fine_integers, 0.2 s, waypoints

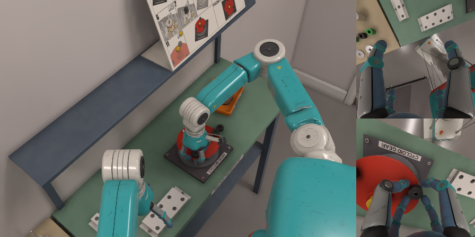R 373 -333 96, 0 0 -100, 76 65 0, 35, tips 0 -24 123, 24 0 123, 0 24 124, -24 0 123. L 419 17 322, 0 0 -100, 0 -100 0, 126, tips 0 73 123, 73 0 123, 0 -73 123, -73 0 123. Camera 197 328 1100, 21 -61 -77, -96 -27 -5
37269,-33323,9649,-13059,-28546,14,3458,0,-2368,12343,2391,0,12340,0,2430,12381,-2400,0,12330,41881,1697,32239,31413,-2,-30,12610,0,7273,12312,7279,0,12309,0,-7278,12309,-7280,0,12308

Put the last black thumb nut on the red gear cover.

37274,-33319,9682,-12875,-28632,27,3458,0,-2340,12344,2374,0,12339,0,2403,12378,-2376,0,12328,41955,1621,32228,31412,193,-38,12610,0,7273,12311,7279,0,12308,0,-7278,12309,-7280,0,12308
